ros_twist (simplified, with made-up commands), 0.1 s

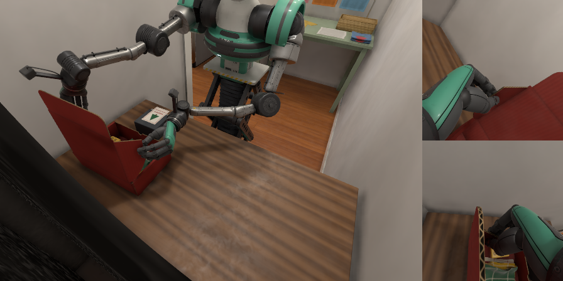R 678 -277 226, 33 5 -94, -36 -92 -17, 0, tips 15 36 124, 21 47 125, 4 50 123, -13 50 121, -28 49 109. L 644 16 217, 90 -43 -10, -43 -90 -1, 0, tips 14 -40 124, 18 -52 125, 5 -52 124, -13 -52 121, -27 -50 109. Base. Camera 912 417 694, -62 -36 -70, -53 85 4

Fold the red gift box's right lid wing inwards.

right_twist: {linear: {x: 0.004, y: -0.005, z: -0.001}, angular: {x: -0.01, y: 0.07, z: 0.13}}
right_gripper: {position: 0.000}
right_thumb: {thumb_x: 0.000, thumb_y: 0.000, thumb_z: 0.000}
right_index: {index_x: 0.000, index_y: 0.000, index_z: 0.000}
right_middle: {middle_x: 0.000, middle_y: 0.000, middle_z: 0.000}
right_ring: {ring_x: 0.000, ring_y: 0.000, ring_z: 0.000}
right_little: {little_x: 0.000, little_y: 0.000, little_z: 0.000}
left_twist: {linear: {x: 0.000, y: 0.000, z: 0.000}, angular: {x: 0.00, y: 0.00, z: 0.00}}
left_gripper: {position: 0.000}
left_thumb: {thumb_x: 0.000, thumb_y: 0.000, thumb_z: 0.000}
left_index: {index_x: 0.000, index_y: 0.000, index_z: 0.000}
left_middle: {middle_x: 0.000, middle_y: 0.000, middle_z: 0.000}
left_ring: {ring_x: 0.000, ring_y: 0.000, ring_z: 0.000}
left_little: {little_x: 0.000, little_y: 0.000, little_z: 0.000}
cmd_vel: {linear: {x: 0.000, y: 0.000}, angular: {z: 0.00}}
